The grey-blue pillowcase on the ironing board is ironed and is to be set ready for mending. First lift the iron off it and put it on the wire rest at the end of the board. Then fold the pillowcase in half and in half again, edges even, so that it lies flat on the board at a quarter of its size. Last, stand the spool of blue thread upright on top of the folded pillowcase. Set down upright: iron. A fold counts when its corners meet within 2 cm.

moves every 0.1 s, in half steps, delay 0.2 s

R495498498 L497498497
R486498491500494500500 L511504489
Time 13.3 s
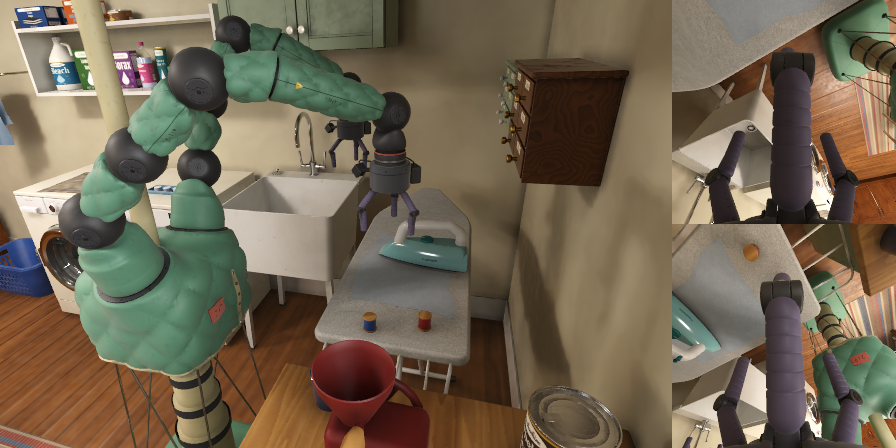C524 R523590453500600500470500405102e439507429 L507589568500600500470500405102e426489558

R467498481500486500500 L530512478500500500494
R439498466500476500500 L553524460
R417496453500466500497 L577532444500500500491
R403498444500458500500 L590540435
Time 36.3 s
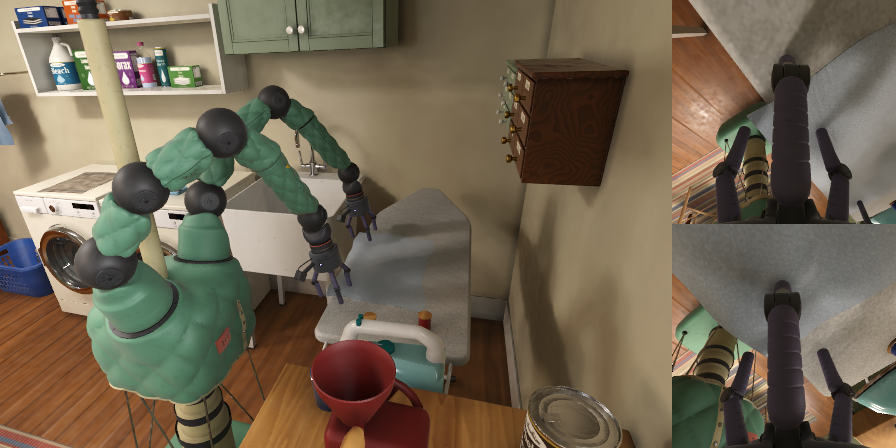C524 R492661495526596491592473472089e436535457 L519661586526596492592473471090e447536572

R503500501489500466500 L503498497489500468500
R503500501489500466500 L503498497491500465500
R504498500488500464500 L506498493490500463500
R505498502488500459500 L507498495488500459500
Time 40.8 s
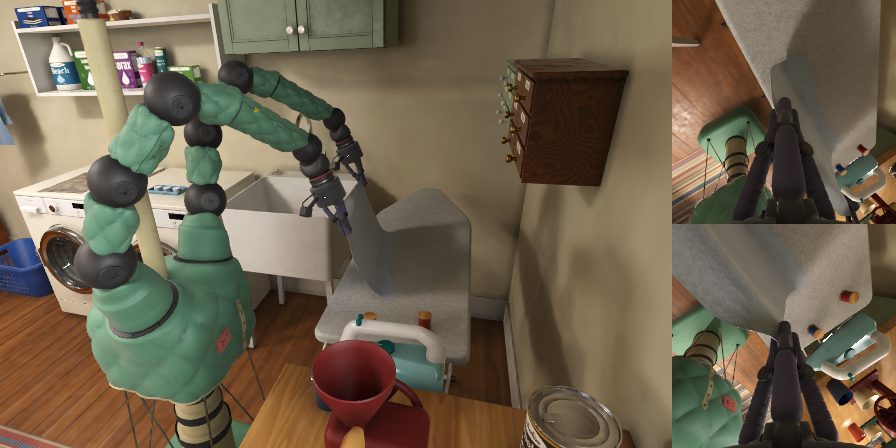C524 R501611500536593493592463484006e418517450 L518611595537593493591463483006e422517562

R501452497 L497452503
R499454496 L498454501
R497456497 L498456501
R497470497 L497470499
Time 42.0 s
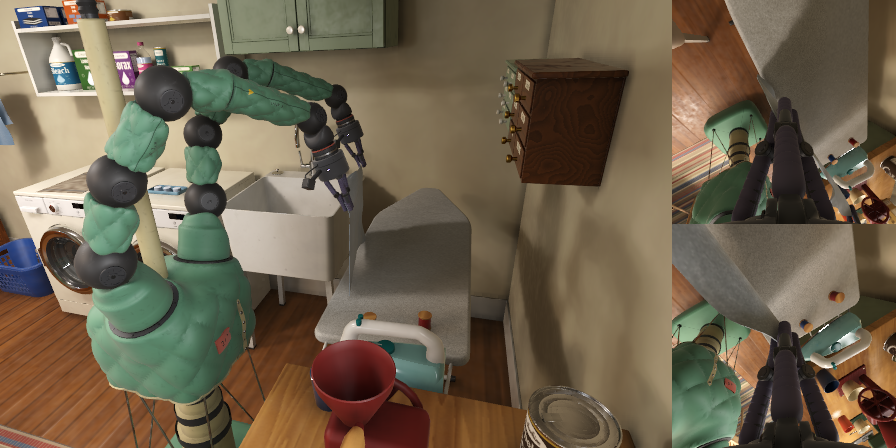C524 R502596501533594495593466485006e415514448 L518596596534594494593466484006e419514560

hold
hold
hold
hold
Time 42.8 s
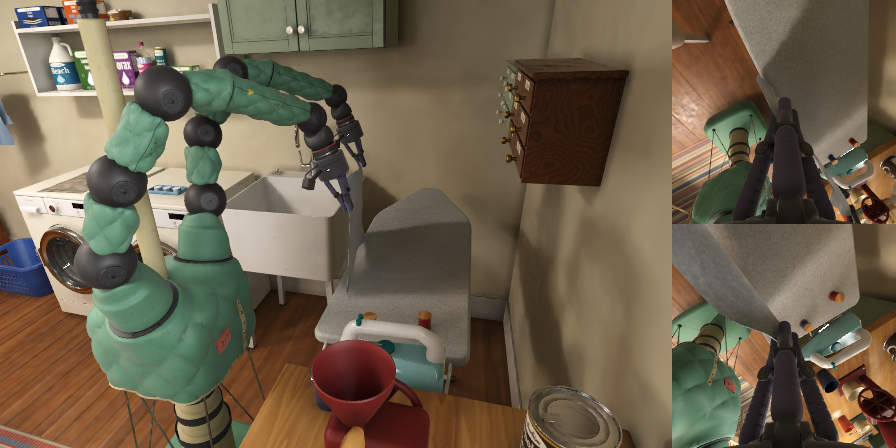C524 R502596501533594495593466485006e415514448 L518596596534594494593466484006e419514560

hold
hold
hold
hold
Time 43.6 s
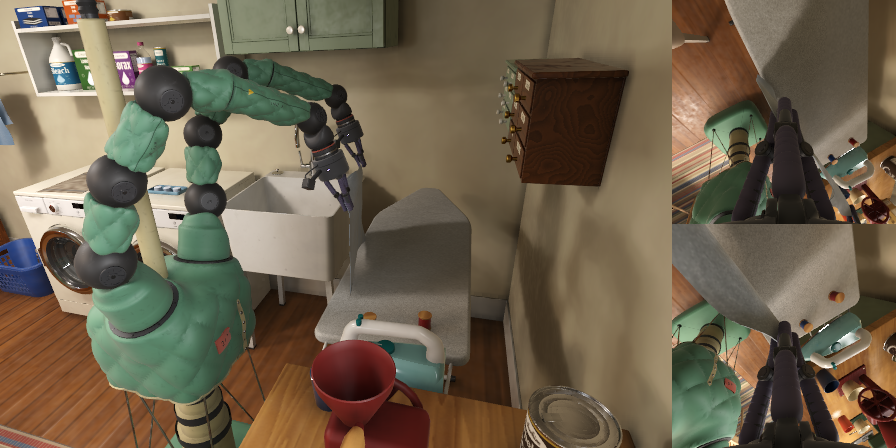C524 R502596501533594495593466485006e415514448 L518596596534594494593466484006e419514560

hold
hold
hold
hold
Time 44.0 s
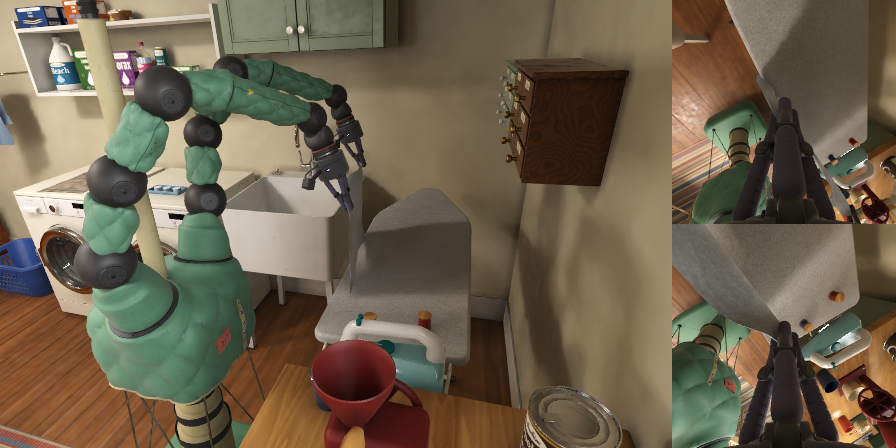C524 R502596501533594495593466485006e415514448 L518596596534594494593466484006e419514560

hold
hold
hold
hold
hold
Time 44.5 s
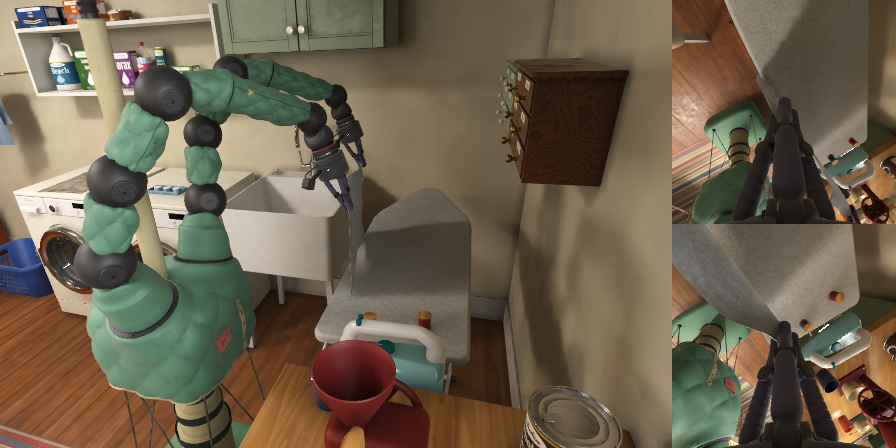C524 R502596501533594495593466485006e415514448 L518596596534594494593466484006e419514560

hold
R506514493499502498500 L508514499500498500500
R518528491 L521528498
R532540489497502499500 L535538495
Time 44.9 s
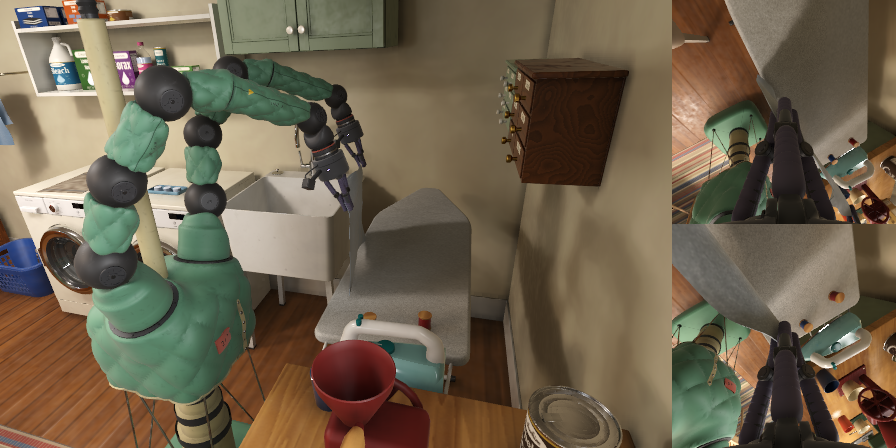C524 R502596501533594495593466485006e415514448 L518596596534594494593466484006e419514560

R543540490 L545538493
R547538488 L551534493
R551536487 L553534492
R554538485499500496500 L555538492501500497500
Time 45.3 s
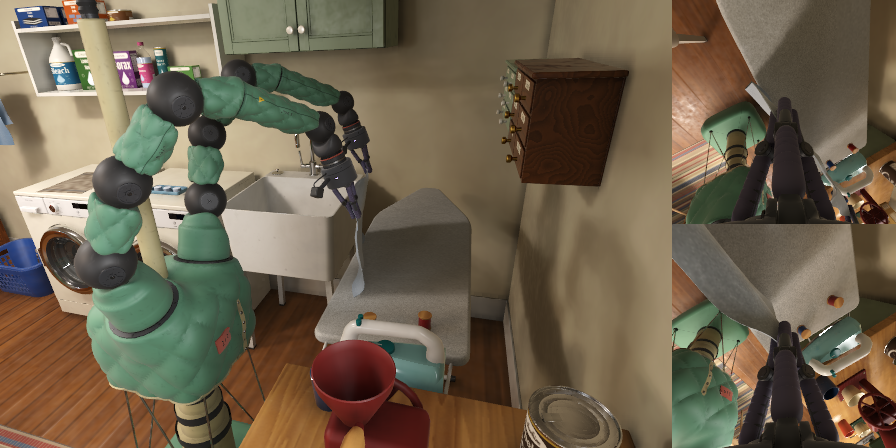C524 R508602500533594494593466484006e419517450 L524602596533594494593466485006e425517562

R559544486 L558544490500500496500
R563552486498500494500 L565550490500500494500
R569556484498502494500 L571556489499500492500
R571560483497502493500 L574558491501500491500
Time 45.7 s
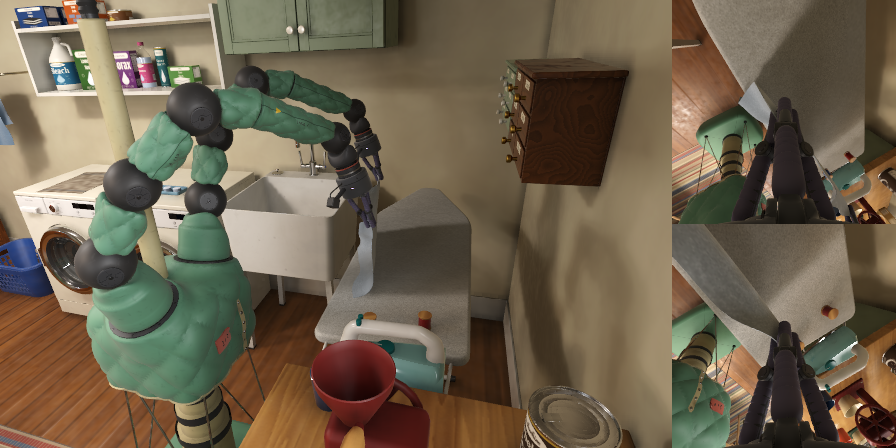C524 R518609498535594494592465485006e427523452 L534609594534594494593466485006e433521565

R573560482497500493500 L573560489501500491500
R573560482499500492500 L573558489501500491500
R568560482499500492500 L570558488501500491500
R551558482498500490500 L556556489500500489500
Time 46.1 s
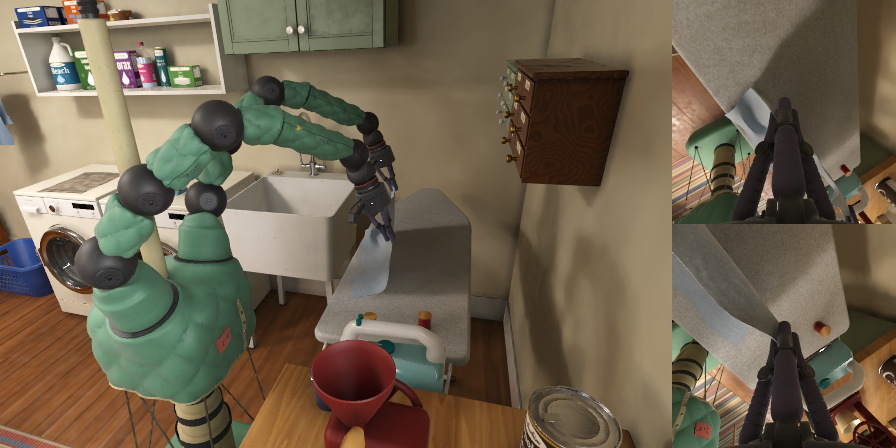C524 R531619496538592493591462485006e436531454 L547619592537592493591462485006e444529567

R528554483496500491500 L532552489500500489500
R492540484496500489500 L494540490498498490500
R462528485496500491500 L462528491498498490500
R443524486496500491500 L443522492500498489500
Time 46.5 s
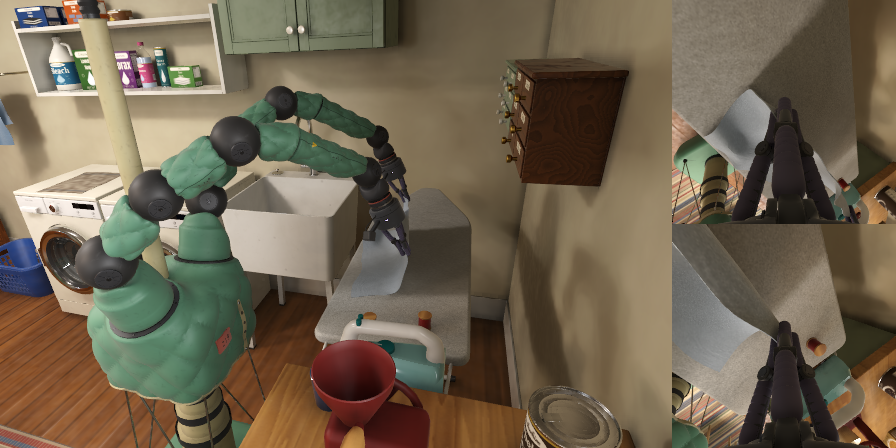C524 R540629494542590493589457485006e443539455 L556629590542591493589458485006e452536568

R437524488498500490500 L440522494500500489500
R442532488496502491500 L442528495500500489500
R444536490496502489500 L445534496497500488500
R446540489496502489500 L447538495499500487500
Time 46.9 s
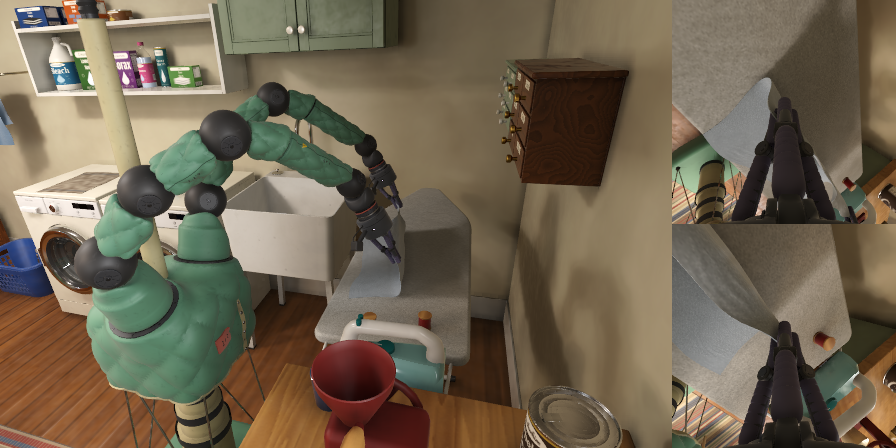C524 R532633493547588492587452486006e439536453 L548634588547588492587452486006e447534568

R446540489497500486500 L449538496499500487500
R449538490497500488500 L451538496499500487500
R454536492498500490500e502508510 L454534499499498487500
R466524494 L466524500
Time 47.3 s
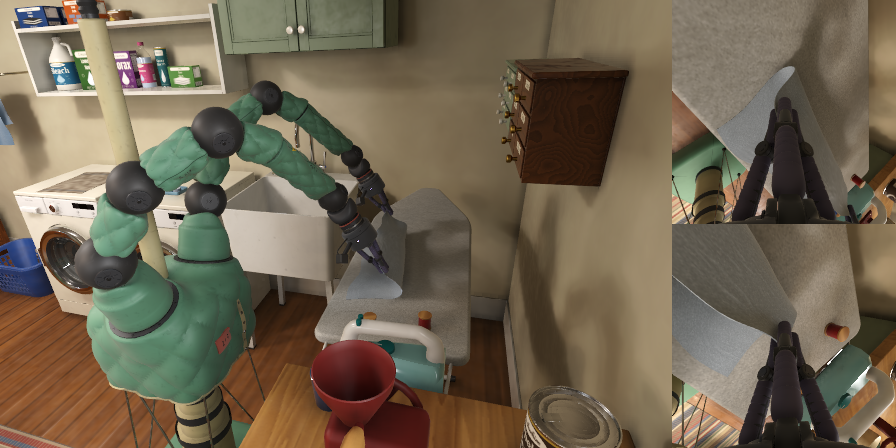C524 R524640491553584491583446486006e435534453 L539640587553584490583446486006e442532568

R479514495499500496500
hold
hold
hold
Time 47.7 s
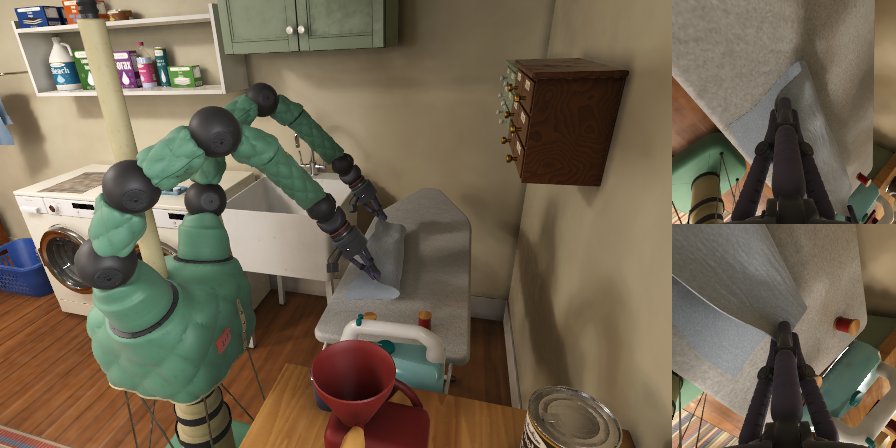C524 R519644491557582490581443486006e434534453 L535644587556582490581443487006e438534568

R479508495498502494500 L488506496502502493500
R462518496497504488500 L477516490499504486500
R449526496496506484500 L466526483499506481500
R445526498495508483500 L462528480498506479500
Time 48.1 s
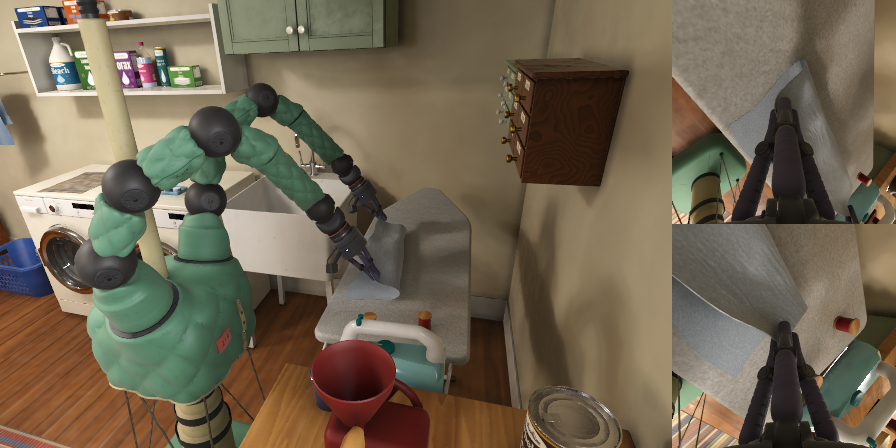C524 R518644491558581490580441486006e434534453 L534645586557581490580442486006e438534568

R448528499495508483500 L467528483499506481500
R452528497496506484500 L473528485498506484500
R463528497497504488500 L481526490
R476526499 L484524493
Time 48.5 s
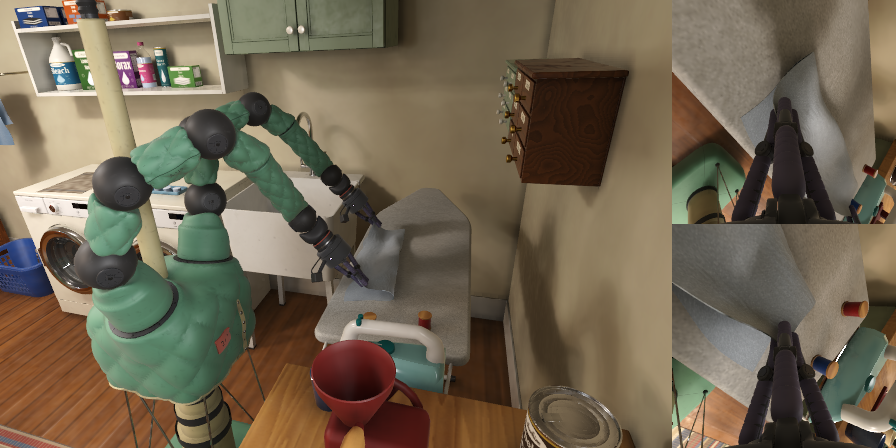C524 R509649490565575485573433484006e431536456 L529650583566574486572433484006e432540565

R487526499 L490524495
R491528499 L492524497
R493526498 L493524498
R493524498 L492522501
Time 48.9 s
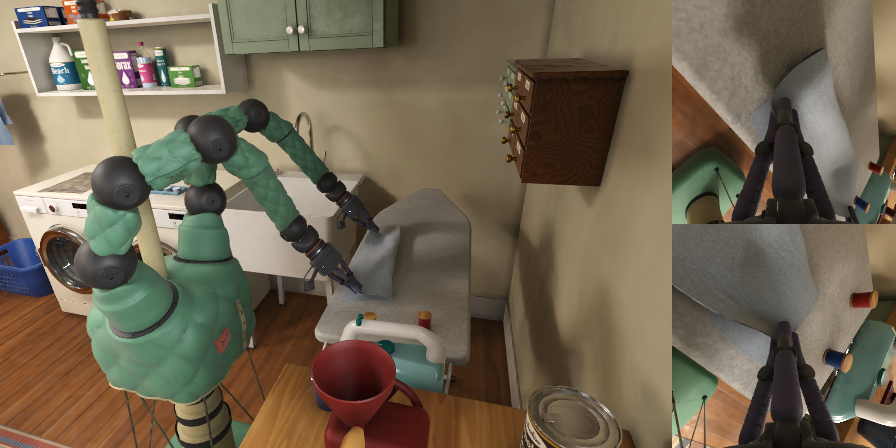C524 R506654490568572484570430484006e430539459 L527655582568572485570431484006e431544564

R494516500500496500500 L482514503499496498500
R494514500500492500500 L470514505500492500500
R492514501501488502500 L458514508501488502500
R492514501501488502500 L455514507501490504500
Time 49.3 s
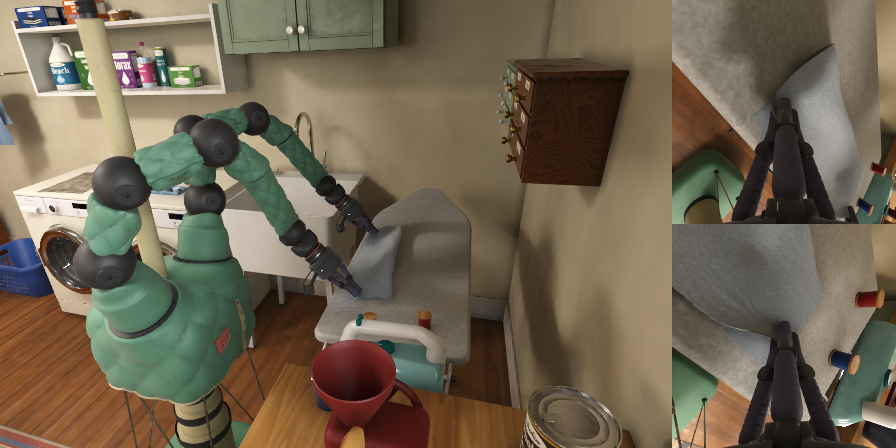C524 R505657490568571484569430485006e431541460 L526656583569571485569429484006e431547565

L465514503500492504500
hold
hold
hold
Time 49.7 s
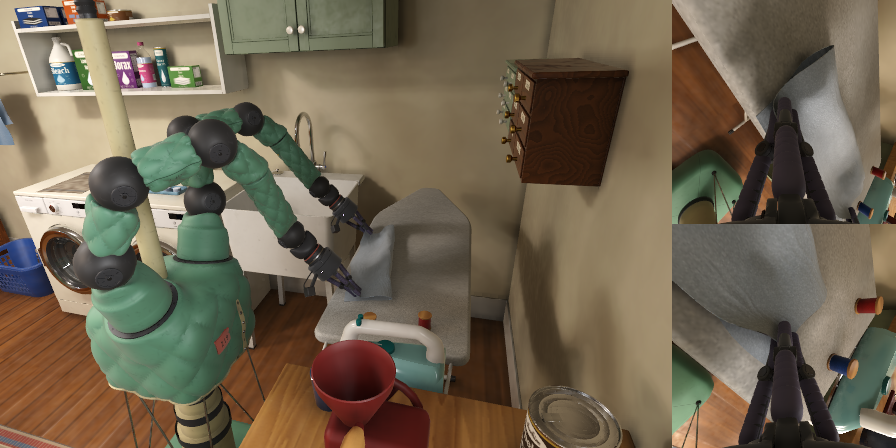C524 R505657490570571488570429488006e431541458 L521656584570570490569429488006e427547562

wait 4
L490504495500500506500
R492514501 L491494495499500509500
L501492487
L515490479
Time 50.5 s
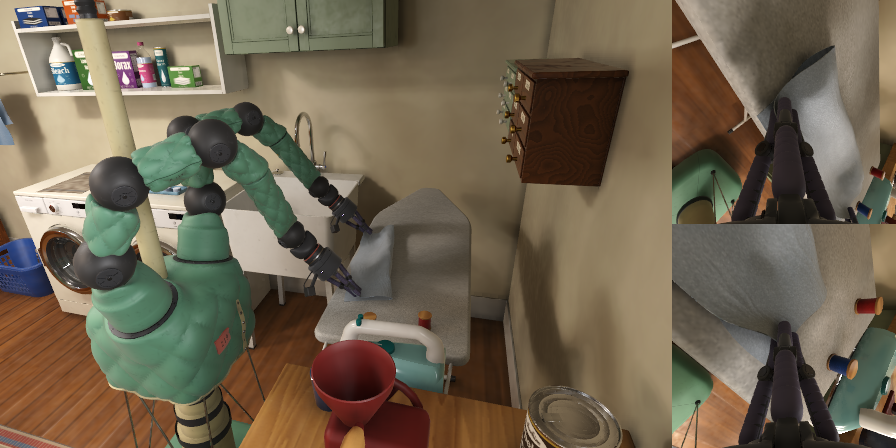C524 R505657490570571488570429488006e431541458 L521656584570571490570429488006e427546562

L523496476
L519504477
L511512485
L502518493
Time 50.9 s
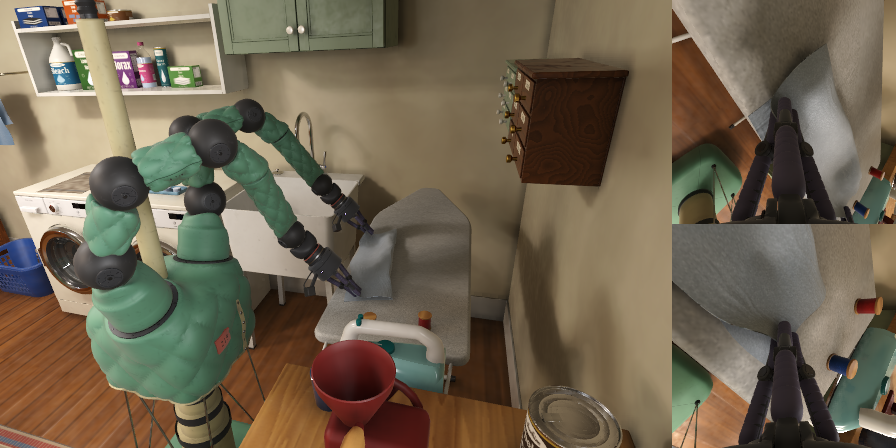C524 R505657490570571488570429489006e431541458 L523656582567573489572432489006e428544563

L492518497
L485520500
R493514503 L477520501
L467520502
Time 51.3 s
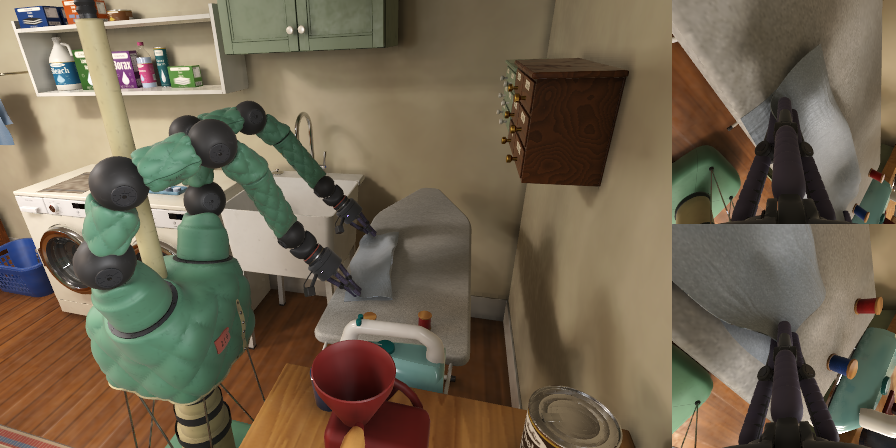C524 R505657490570571488570429488006e431541458 L524657580568573489572431489006e429546562

L458520503
R492514501 L455520505
L460520503
L470520499
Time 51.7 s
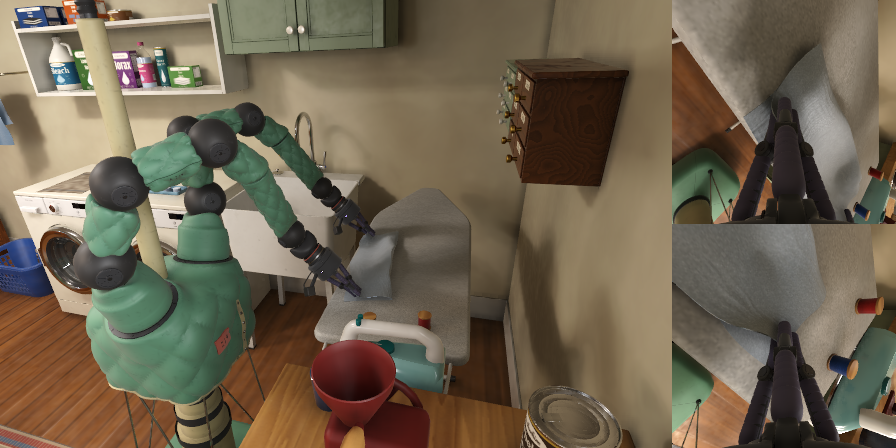C524 R505657490569571488570430488006e431541459 L523657581570571489570429489006e427547561

hold
hold
L480520497
L481518497
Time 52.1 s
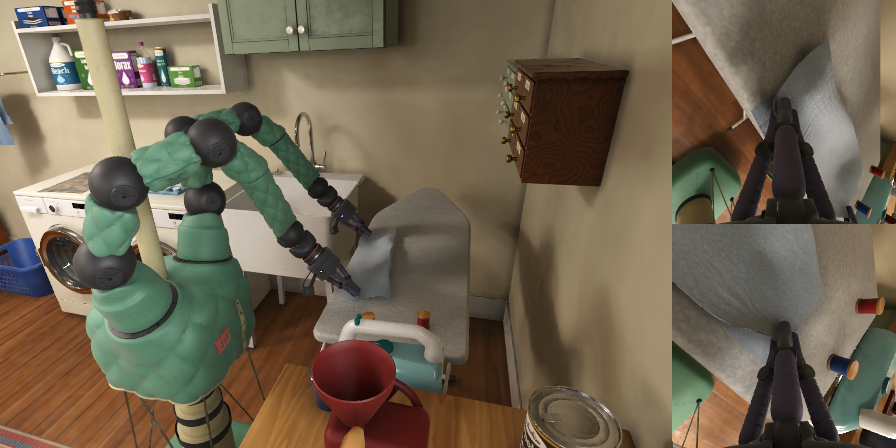C524 R505657491569571488570430488006e431540459 L520657582570571489570429489006e426546561

R497512499 L484512498500500506500
R497510499 L490504497500500504500
R497508499 L493494498
R495506498 L497484499499500503500
R491504499 L503474497500500500500
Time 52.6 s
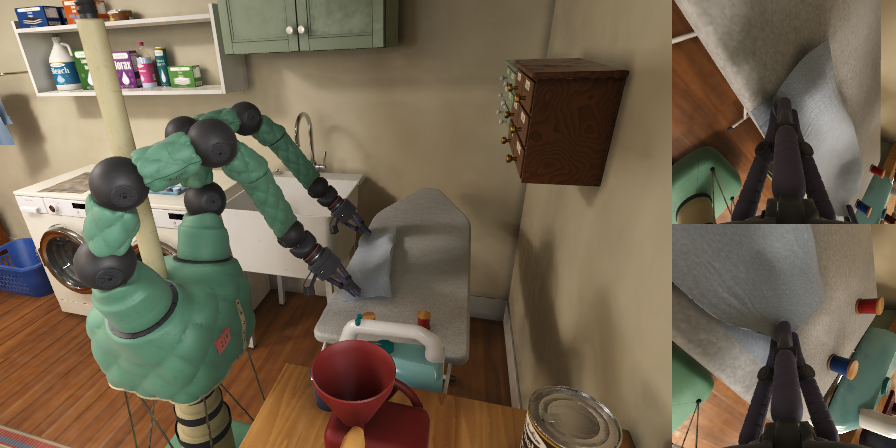C524 R505657490569571488570430489006e431541458 L520657582569571489570430489006e426546561

L514470492
L523480487
L528490483
L521496488
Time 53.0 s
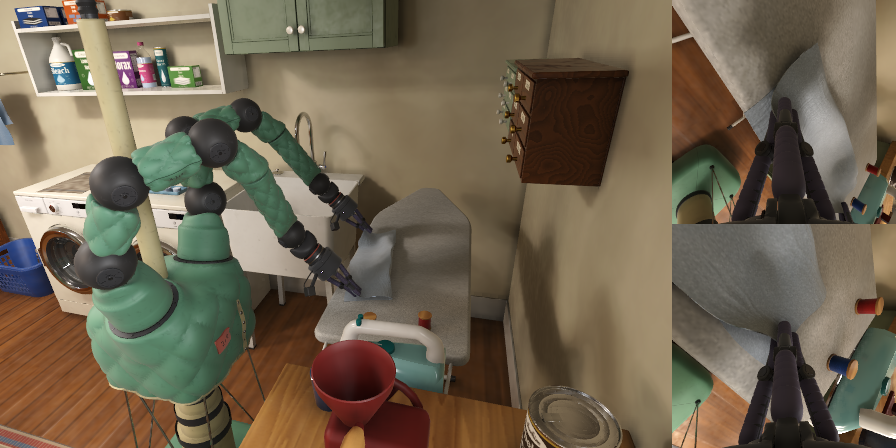C524 R505657490569571488570430489006e431541458 L521653581569572489571430489006e426543561

hold
hold
L497498497
hold
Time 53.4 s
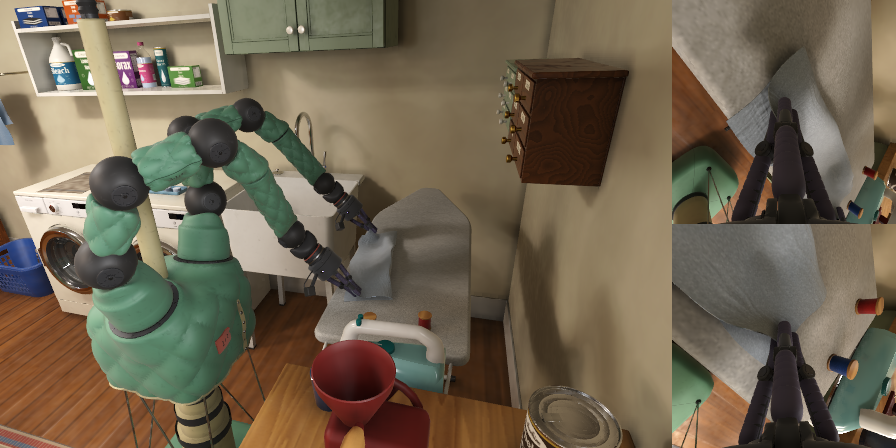C524 R505657490569571488570430488006e431540458 L525653579569572489571430489006e428543561

hold
L497504499
L497512499
L497520499
L496520500
L489516500
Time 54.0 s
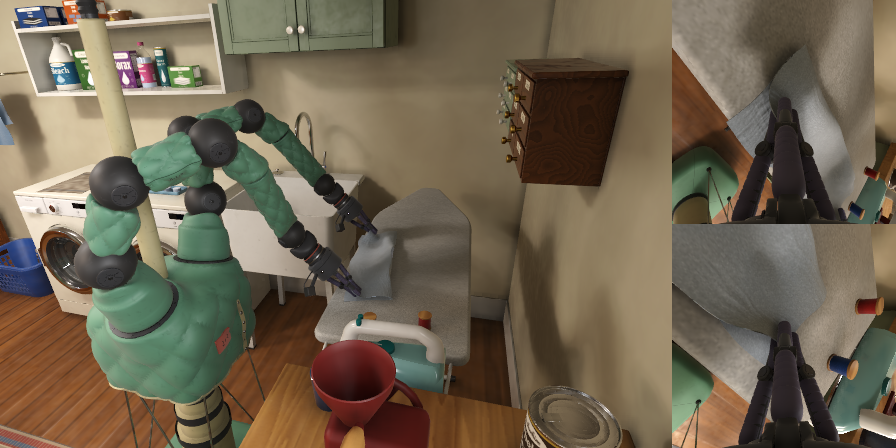C524 R505657490569571488570430488006e431540458 L525654579569572489571430489006e428544561

L481506501
L475504501
L470504501
L468504502
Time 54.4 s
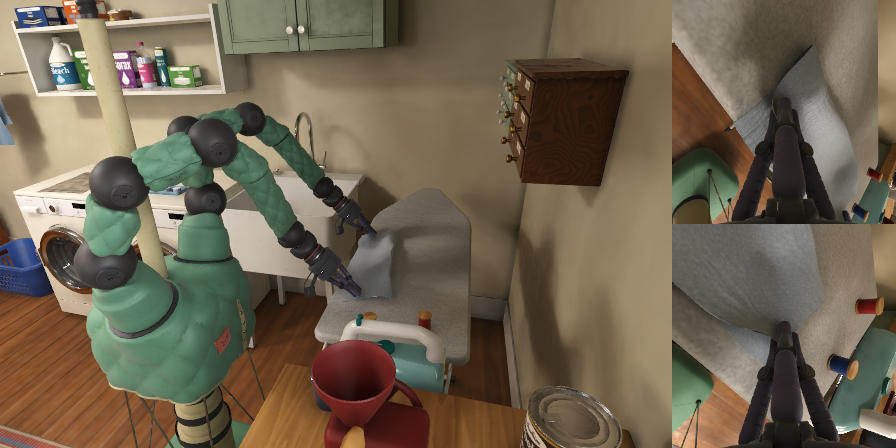C524 R505657490569571489570430488006e431540458 L524656580569571489570430489006e428546561

L470504501
L477504501
hold
hold
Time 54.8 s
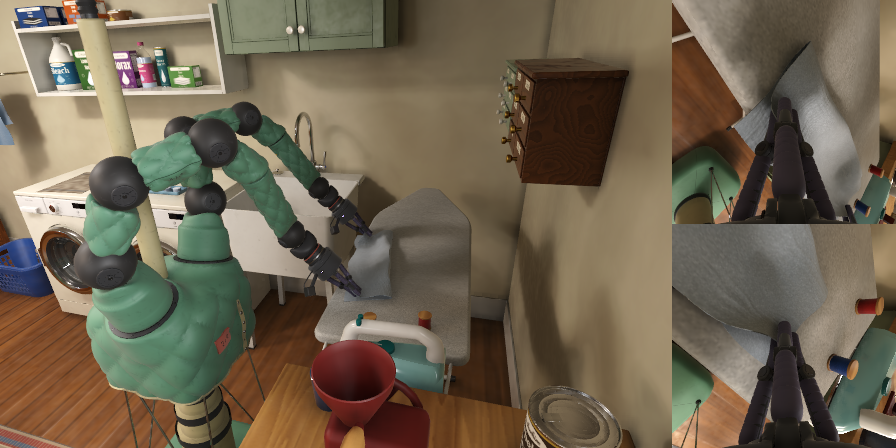C524 R505657490569571488570430488006e431540458 L520656581569571489570430489006e426546561

hold
hold
L501502497
L507502502
L511502506
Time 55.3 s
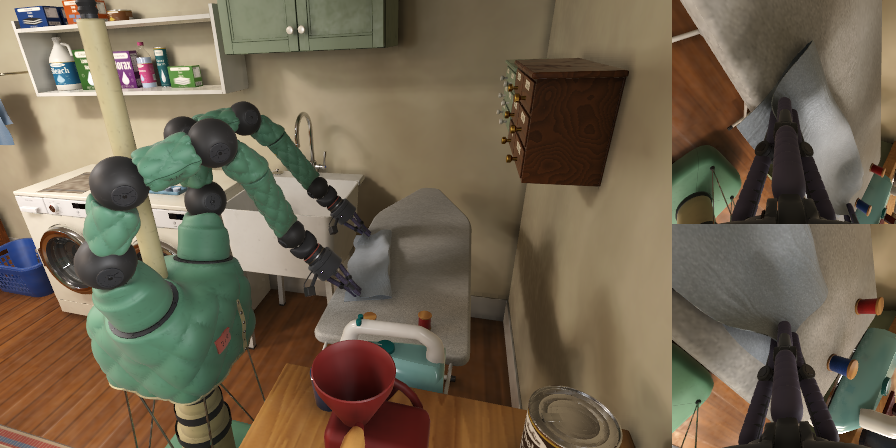C524 R505657490569571488570430489006e431541458 L519657581569571489571430489006e425546561

L514500508
R493500498 L513496506
R493494498 L509490501
R495488498 L504486499
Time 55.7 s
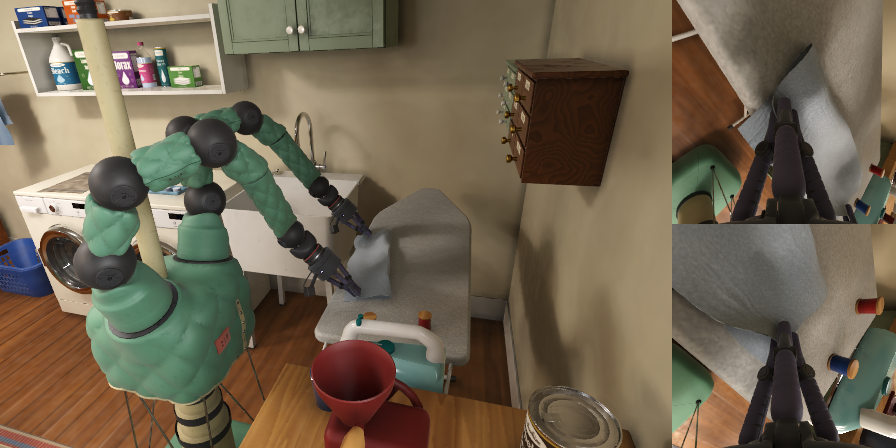C524 R505657491569571489570430488006e431541458 L520657582568572489571431489006e427546562

R495484498 L499482498
L496484500
hold
R497496499
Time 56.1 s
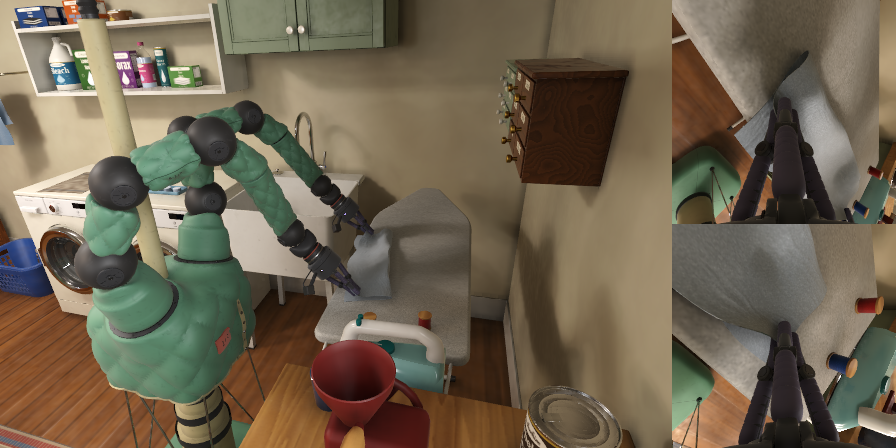C524 R505655490569572489571430489006e430539457 L522655582569572489571430489006e427545562

hold
hold
R497498497500498500500 L489498498
R497500497 L480500499
R498502494 L472500500500498500500
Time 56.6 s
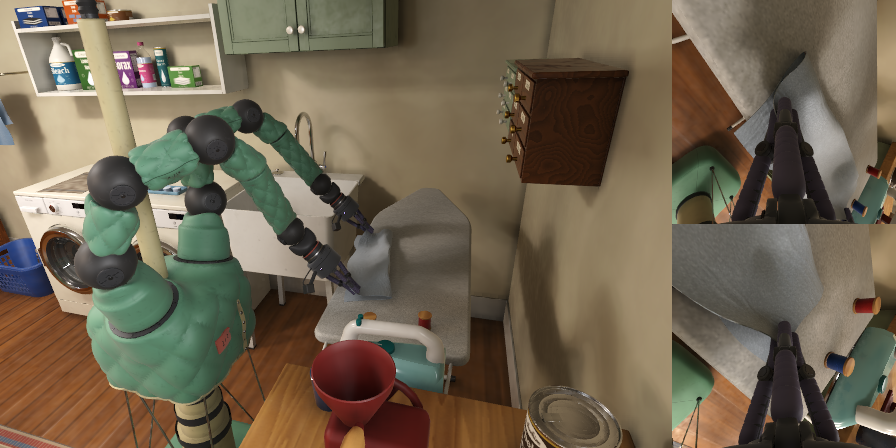C524 R505655491569572489571430489006e430539457 L522655582569572489571430489006e427544562

L470500501
R498502494 L473500502
R496500495499498498500 L470502501
R496502495 L471502503
